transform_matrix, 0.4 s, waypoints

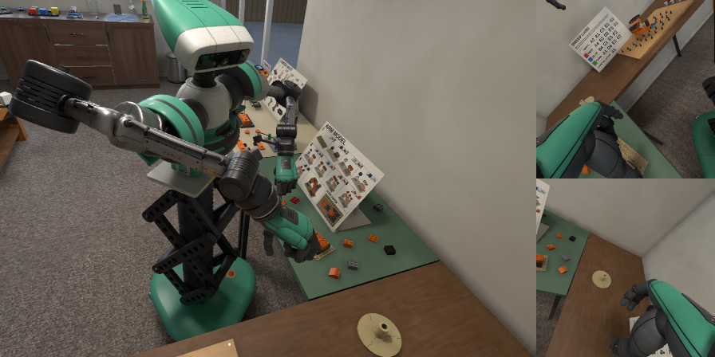R 423 -361 391, 0 0 -100, 94 35 0, 50, tips 15 14 124, 24 79 125, 7 79 125, -10 41 65, -21 39 59. L 280 58 176, 0 0 -100, -44 90 0, 71, tips 15 12 123, 15 -105 124, 6 -44 74, -10 -41 66, -21 -39 59. Base. Camera 487 -772 884, -23 76 -60, 92 37 11
right matrix: -0.346 0.938 -0.002 0.423 0.938 0.346 0.002 -0.361 0.002 -0.001 -1.000 0.391; gripper: 0.050; thumb: 0.015 0.014 0.124; index: 0.024 0.079 0.125; middle: 0.007 0.079 0.125; ring: -0.010 0.041 0.065; little: -0.021 0.039 0.059
left matrix: -0.898 -0.440 0.000 0.280 -0.440 0.898 0.003 0.058 -0.001 0.003 -1.000 0.176; gripper: 0.071; thumb: 0.015 0.012 0.123; index: 0.015 -0.105 0.124; middle: 0.006 -0.044 0.074; ring: -0.010 -0.041 0.066; little: -0.021 -0.039 0.059
base: 0.000 0.000 0.000

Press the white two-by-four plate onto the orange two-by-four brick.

right little: -0.020 0.039 0.059
left matrix: -0.854 -0.521 -0.002 0.305 -0.521 0.854 0.004 0.097 -0.001 0.004 -1.000 0.163; gripper: 0.042; thumb: 0.015 -0.006 0.121; index: 0.016 -0.080 0.111; middle: 0.006 -0.044 0.075; ring: -0.010 -0.040 0.065
